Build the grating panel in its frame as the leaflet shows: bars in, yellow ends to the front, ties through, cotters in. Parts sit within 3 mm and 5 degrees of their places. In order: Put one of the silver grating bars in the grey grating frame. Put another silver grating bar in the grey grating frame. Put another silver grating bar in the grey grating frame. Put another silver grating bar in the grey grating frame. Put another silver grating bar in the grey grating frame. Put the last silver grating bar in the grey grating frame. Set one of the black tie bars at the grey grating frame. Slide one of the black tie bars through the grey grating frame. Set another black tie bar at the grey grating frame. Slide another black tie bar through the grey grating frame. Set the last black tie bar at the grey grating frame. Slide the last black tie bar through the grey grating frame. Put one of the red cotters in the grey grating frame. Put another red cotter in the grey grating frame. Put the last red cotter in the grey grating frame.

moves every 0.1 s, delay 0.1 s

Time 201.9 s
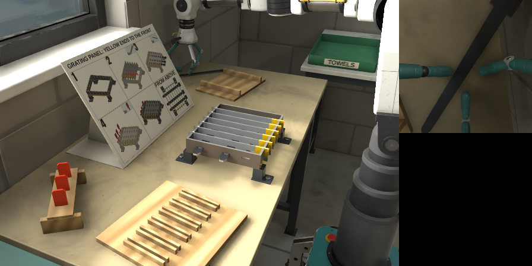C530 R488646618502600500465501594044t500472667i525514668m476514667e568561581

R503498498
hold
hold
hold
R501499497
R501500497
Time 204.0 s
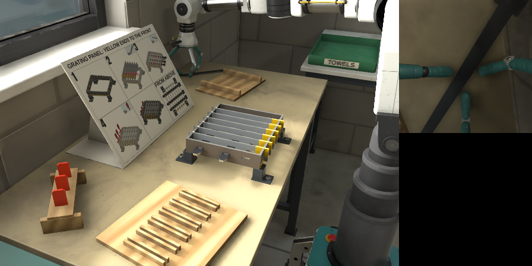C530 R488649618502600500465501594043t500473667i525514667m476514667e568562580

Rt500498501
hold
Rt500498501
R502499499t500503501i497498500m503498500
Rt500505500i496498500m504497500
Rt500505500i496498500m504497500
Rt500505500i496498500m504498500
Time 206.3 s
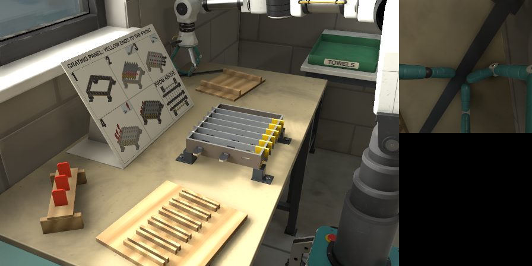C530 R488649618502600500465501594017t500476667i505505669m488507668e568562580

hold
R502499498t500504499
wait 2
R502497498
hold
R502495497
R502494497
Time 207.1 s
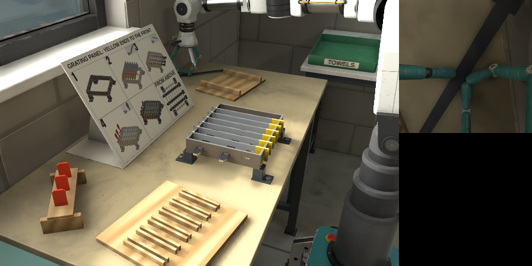C530 R488649618502600500465501594013t500477667i504506667m492506666e568562580

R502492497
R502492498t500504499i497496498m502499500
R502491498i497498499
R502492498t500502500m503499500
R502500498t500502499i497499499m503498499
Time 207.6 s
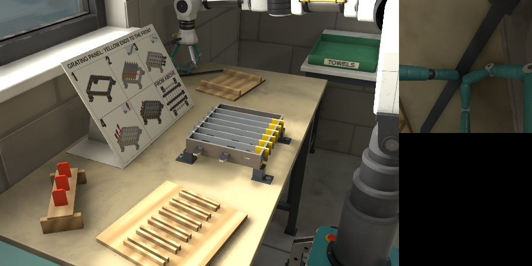C530 R488646618502600500465501594006t500482666i502500665m492504666e569561581

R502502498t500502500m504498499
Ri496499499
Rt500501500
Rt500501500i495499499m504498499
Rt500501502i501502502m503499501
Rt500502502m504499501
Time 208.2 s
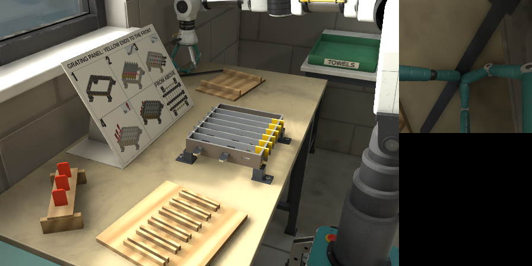C530 R488647618502600500465501594003t500485665i501499666m493503667e568561581

Rt500503501m505498500
Rt500505500
R502498497t500499500i508507499m493504499
R503497495t500491500i513510499m488507499
R503497494500499500500t500486500i516510499m484509499
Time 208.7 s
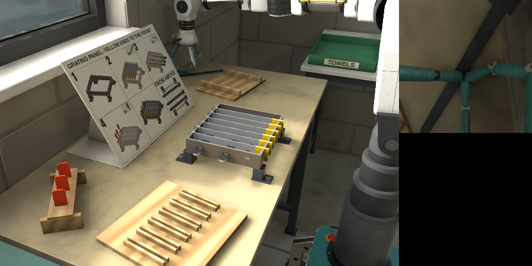C530 R488647618502600500465501594008t500487667i508505668m491505668e568561581

R503497495t500488500i512507500m488507500
Ri507504500
Rm497502500
hold
R502500499
R502502499
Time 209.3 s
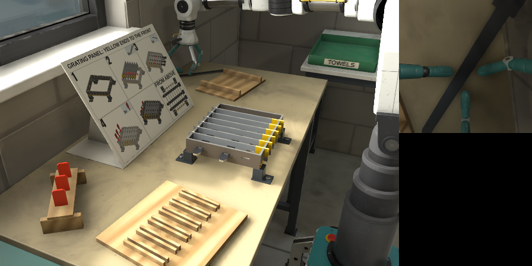C530 R489647617502600500464501593042t500473667i524514667m476514668e570561582

R501504498
R501503498
hold
hold
hold
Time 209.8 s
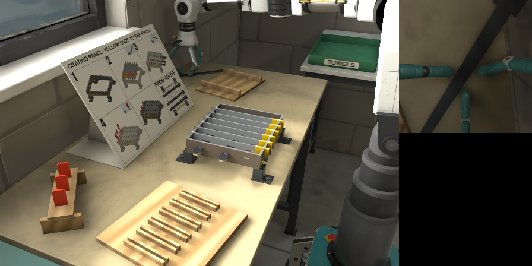C530 R488648617502600500464501593042t500473667i524514667m476514668e569562582

R502499498
R502501498
R502502498
R502503498
R501502497
hold
R501502498t500499501
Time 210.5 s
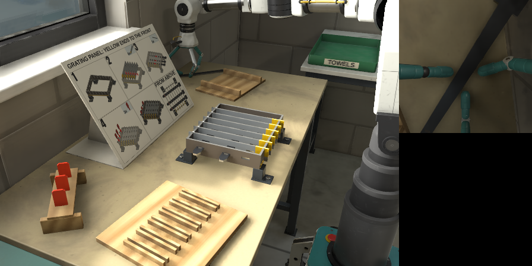C530 R489649617502600500464501593041t500473667i524514667m476514667e569562581

hold
Rt500499502
hold
Rt500504501i496498500m504498500
hold
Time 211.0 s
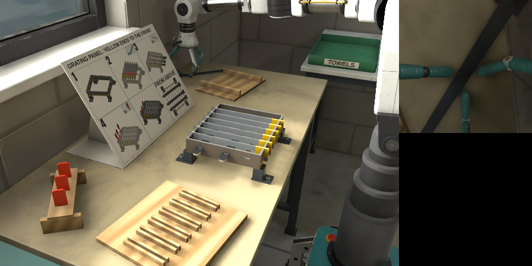C530 R489649617502600500464501593041t500474667i523514667m476514667e568563581

Rt500504501i496498500m504498500
Rt500504501i496498500m504498500
R502502499t500504501i496498500m504498500
Rt500504501i496498500m504498500
Rt500498501i496497500m504497500
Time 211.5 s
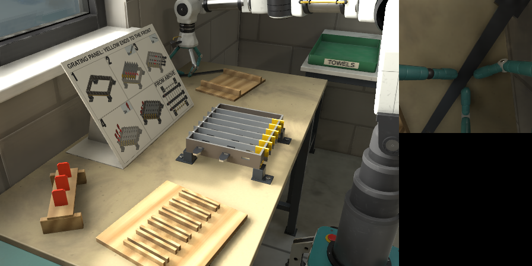C530 R488649617502600500464501593026t500481667i516510667m484510667e568563581

Ri496497500m504497500
R502503499i496497500m504497500
Ri496497500m504497500
Ri496497500m499500500
Ri496497500
Ri496496500
hold
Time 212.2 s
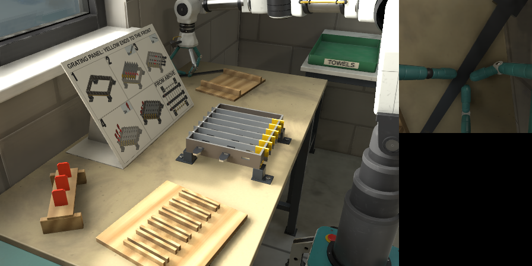C530 R488649617502600500464501593021t500479666i510508668m486509667e568563581

Ri496496500
Rt500499501
Ri496496500
hold
Ri496495500
hold
Rt500499501i496495500
hold
Ri496495500
R503502498
Rt500501500i499497498m501499499
Rt500504498i496495496m505497497
Rm505497498
R502502498m503498499
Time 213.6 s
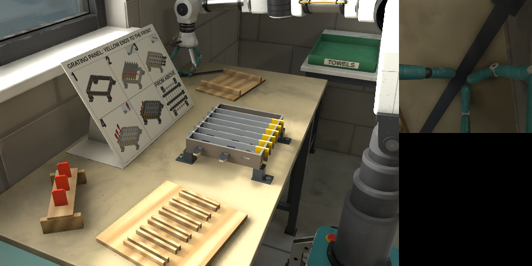C530 R488649617502600500464501593017t500477666i505506667m488507666e568563581

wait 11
R502502498
hold
hold
hold
hold
hold
R502501498
hold
hold
Rt500503500m500498500
R502500498i498494498
hold
R502499498m500498499
hold
hold
hold
R502499498
R502498498
hold
R502499498
hold
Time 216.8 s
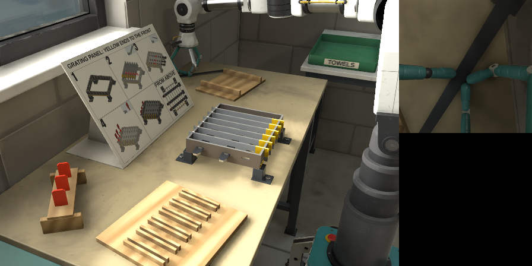C530 R488649617502600500464501593015t500477666i505506667m490506665e569562581

hold
R502498498
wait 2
R503499498
R504499500
R506499503
R508499506500499500500
R511499509
